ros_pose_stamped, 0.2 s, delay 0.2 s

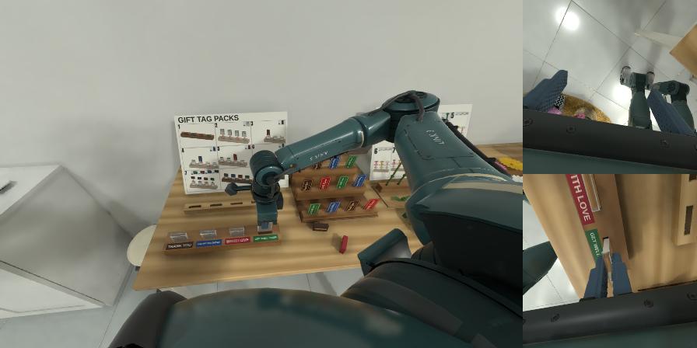R 349 -181 85, 0 0 -100, 92 -38 0, 8. L 352 378 213, 0 0 -100, 0 -100 0, 110. Base. Head -28 42. Camera 103 -39 534, 65 -35 -67, -47 -88 0
right_pose: {position: {x: 0.3493, y: -0.1814, z: 0.0853}, orientation: {x: 0.832, y: 0.555, z: 0.000, w: 0.000}}
right_gripper: {position: 0.0084}
left_pose: {position: {x: 0.3517, y: 0.3782, z: 0.2128}, orientation: {x: 1.000, y: 0.000, z: 0.001, w: 0.001}}
left_gripper: {position: 0.1100}
base: {forward: 0.0000, left: 0.0000, turn_left: 0.000}
head: {pan: -0.490, tilt: 0.734}

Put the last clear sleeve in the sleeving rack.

right_pose: {position: {x: 0.3473, y: -0.1807, z: 0.0835}, orientation: {x: 0.832, y: 0.555, z: 0.000, w: 0.000}}
right_gripper: {position: 0.0004}
base: {forward: -0.0001, left: 0.0000, turn_left: 0.000}
